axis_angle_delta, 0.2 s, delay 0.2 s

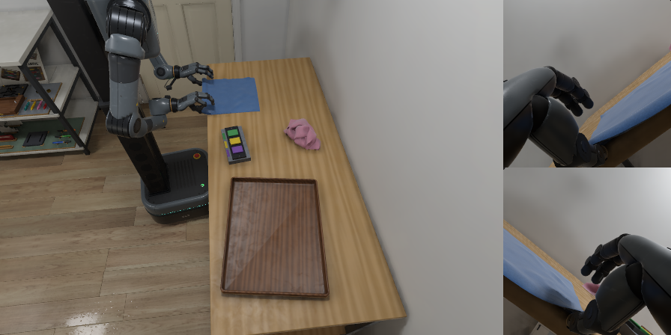R 261 -79 32, 76 -11 -64, 64 -2 76, 52, tips 17 12 124, 27 81 124, 6 81 125, -13 41 66. L 292 119 31, 76 -11 -64, -62 17 -76, 52, tips 17 -12 123, 27 -81 125, 6 -81 125, -13 -40 67. Base. Camera 209 -1118 953, 14 57 -81, 97 -25 -1

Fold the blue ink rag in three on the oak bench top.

right position: -0.2 0.0 -0.2; rotation: 0.24 -0.96 -0.11 0.1; gripper: 4.2; thumb: 0.0 0.5 0.0; index: 0.0 -0.5 0.1; middle: 0.0 -0.5 0.0; ring: 0.0 0.0 0.0
left position: -0.3 0.0 -0.3; gripper: 4.2; thumb: 0.0 -0.5 0.0; index: 0.0 0.5 0.0; middle: 0.0 0.5 0.0; ring: 0.0 0.0 0.0
base: 0.0 0.0 0.0
